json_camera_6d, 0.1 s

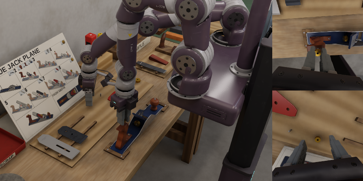R -203 35 1519, -5 80 59, -1 59 -81, 62. L -47 108 1285, -6 80 60, 70 -39 59, 17. Base. Camera 1836, 5 -80 -59
{"right": {"position": [-0.203, 0.035, 1.519], "rotation": [0.999, 0.048, 0.020, -0.012, 0.593, -0.805], "gripper": 0.062}, "left": {"position": [-0.047, 0.108, 1.285], "rotation": [-0.708, -0.452, 0.542, 0.703, -0.391, 0.594], "gripper": 0.017}, "base": [0.000, 0.000, 0.000]}

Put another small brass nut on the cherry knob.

{"right": {"position": [-0.203, 0.034, 1.520], "rotation": [0.999, 0.048, 0.020, -0.012, 0.593, -0.805], "gripper": 0.062}, "left": {"position": [-0.048, 0.107, 1.286], "rotation": [-0.708, -0.452, 0.542, 0.704, -0.391, 0.593], "gripper": 0.012}, "base": [0.000, 0.000, 0.000]}
